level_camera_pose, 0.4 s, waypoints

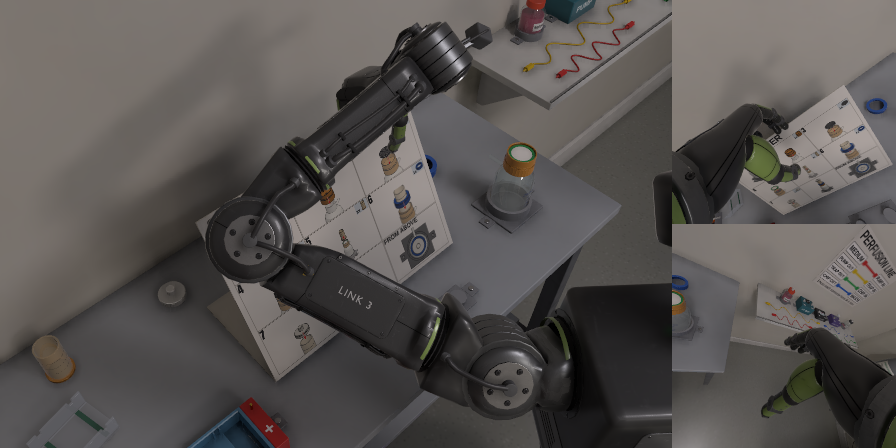R 624 680 879, -1 100 0, -29 0 96, 96, tips 15 -12 123, 21 106 124, 4 106 125, -13 107 122, -28 104 102. L 54 661 736, -1 100 2, 65 2 -76, 60, tips 15 -10 124, 24 -84 126, 6 -85 125, -10 -40 66, -22 -39 59. Base. Camera 1792, 0 76 65, 100 0 0
R656670470499600500471500596096t500500500i500500500m500500500r500500500l500500500 L513665434499600502565502424060t500500500i500500500m500500500r500500500l500500500 B500500500

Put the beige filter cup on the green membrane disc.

L485665422499600502571502429060m500501500r500500499
